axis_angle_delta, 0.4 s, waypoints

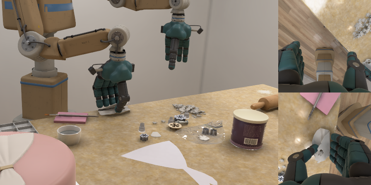R 482 -354 33, -6 7 -100, -75 66 9, 40, tips 0 -34 180, 43 31 184, 14 31 184, -14 31 184, -43 31 184. L 666 -9 155, 0 0 -100, 0 -100 0, 156, tips 0 97 180, 43 -93 183, 14 -93 183, -14 -93 183, -43 -93 183. Camera 815 -1515 456, -19 94 -30, 97 22 6

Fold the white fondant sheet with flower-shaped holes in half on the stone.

right position: 0.1 -0.2 -0.3; rotation: 0.21 0.41 0.89 1.7; gripper: 3.5; thumb: 0.0 0.2 0.0; index: 0.0 -0.3 0.0; middle: 0.0 -0.3 0.0; ring: 0.0 -0.3 0.0; little: 0.0 -0.3 0.0
left position: 0.0 0.0 0.0
